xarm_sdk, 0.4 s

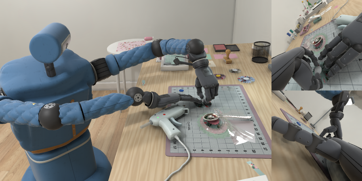R 655 351 739, 28 39 -88, 24 86 45, 96, tips 124 1 32, 32 128 111, 6 125 121, -21 133 108. L 700 446 778, 0 0 -100, -95 31 0, 9, tips 18 -28 108, 25 -63 109, 6 -44 72, -13 -40 64. Camera 1281 -289 1316, -73 51 -46, 60 79 -9
right.set_servo_cartesian([654.8, 351.2, 738.8, 152.7, 8.2, 160.0])
right.set_gripper_position(850)
right.move_thumb(123.8, 1.0, 32.2)
right.move_index(31.5, 128.3, 110.7)
right.move_middle(5.6, 124.7, 121.0)
right.move_ring(-20.7, 133.3, 107.8)
left.set_servo_cartesian([699.9, 446.2, 778.5, -179.8, 0.1, -108.0])
left.set_gripper_position(81)
left.move_thumb(17.7, -27.6, 107.6)
left.move_index(25.4, -62.6, 109.4)
left.move_middle(5.6, -43.9, 71.8)
left.move_ring(-13.2, -40.3, 63.7)

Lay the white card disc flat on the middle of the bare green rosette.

right.set_servo_cartesian([655.0, 351.0, 736.7, 153.1, 8.1, 160.0])
right.move_thumb(123.8, 0.4, 31.8)
right.move_index(31.7, 128.4, 110.7)
right.move_middle(5.6, 120.7, 123.3)
right.move_ring(-20.3, 133.3, 107.8)
left.set_servo_cartesian([698.2, 446.2, 765.4, -179.9, -0.1, -108.0])
left.set_gripper_position(69)
left.move_thumb(16.8, -27.6, 107.6)
left.move_index(25.4, -60.7, 108.6)
left.move_middle(5.6, -43.9, 71.6)
left.move_ring(-13.1, -40.3, 63.6)
